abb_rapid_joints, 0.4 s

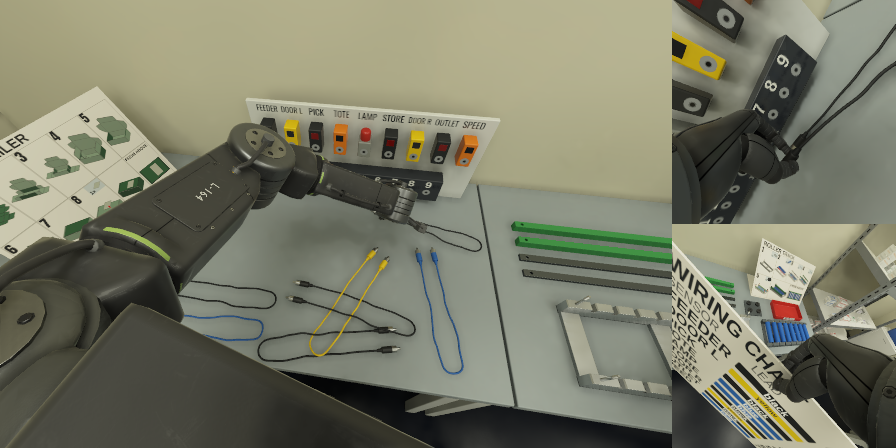R joints 41 113 -44 66 110 -71 -7, 288 -727 1273, -16 11 -98, 83 -52 -19, 0, tips 12 34 104, 18 44 105, 3 43 104, -10 41 103, -23 41 91. L joints 74 14 -116 67 36 -59 83, 615 99 905, 3 26 -96, -100 -3 -4, 4, tips 13 -26 104, 13 -48 105, 5 -37 55, -8 -35 49, -18 -34 44. Torso joints 873. Base. Head 23 54. Camera 120 24 1533, 53 23 -81, 39 -92 0
T_ROB_R: MoveAbsJ [41.0,113.3,-43.7,65.9,109.6,-70.9,-7.2], vmax, fine, tool0;
T_ROB_R: g_MoveTo 0.0;
T_ROB_R: Set_thumb [12.4,33.7,103.6];
T_ROB_R: Set_index [18.1,43.5,104.9];
T_ROB_R: Set_middle [3.2,43.1,104.0];
T_ROB_R: Set_ring [-10.4,41.2,102.6];
T_ROB_R: Set_little [-22.9,41.0,91.2];
T_ROB_L: MoveAbsJ [73.9,13.6,-115.9,67.3,35.8,-59.0,83.5], vmax, fine, tool0;
T_ROB_L: g_MoveTo 3.8;
T_ROB_L: Set_thumb [12.8,-25.9,104.3];
T_ROB_L: Set_index [13.5,-47.8,105.2];
T_ROB_L: Set_middle [5.5,-36.8,55.0];
T_ROB_L: Set_ring [-8.1,-35.3,48.7];
T_ROB_L: Set_little [-18.4,-34.1,44.3];
Set_torso [872.9];
Set_base [0.0,0.0,0.0];
Set_head [22.9,54.5];

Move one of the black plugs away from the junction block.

T_ROB_R: MoveAbsJ [41.0,113.4,-43.5,66.0,109.6,-71.0,-7.1], vmax, fine, tool0;
T_ROB_R: Set_thumb [12.4,62.9,86.6];
T_ROB_R: Set_index [15.2,22.7,92.9];
T_ROB_R: Set_middle [3.9,36.7,100.4];
T_ROB_R: Set_ring [-9.4,36.2,100.3];
T_ROB_R: Set_little [-22.8,40.6,91.1];
T_ROB_L: MoveAbsJ [77.2,29.1,-119.2,83.4,30.3,-57.3,86.1], vmax, fine, tool0;
T_ROB_L: g_MoveTo 0.0;
T_ROB_L: Set_thumb [12.8,-33.9,102.3];
T_ROB_L: Set_index [14.5,-40.8,103.2];
T_ROB_L: Set_ring [-8.1,-35.4,48.6];
T_ROB_L: Set_little [-18.2,-34.2,44.2];
Set_base [0.0,0.2,0.0];
